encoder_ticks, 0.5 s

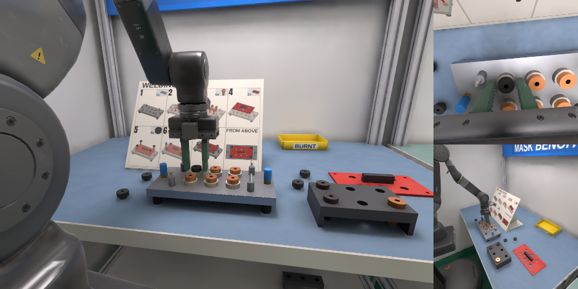R joints -7 36 104 0 40 1, 469 -15 64, 0 0 -100, 11 -99 0, 35. Torso joints 477. Base. Camera -9 -212 265, 92 28 -28, 28 -96 -2
1966,2454,3236,2045,2500,2062,35,477,0,0,2048

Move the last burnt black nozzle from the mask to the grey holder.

1968,2442,3233,2045,2516,2060,0,477,0,0,2048
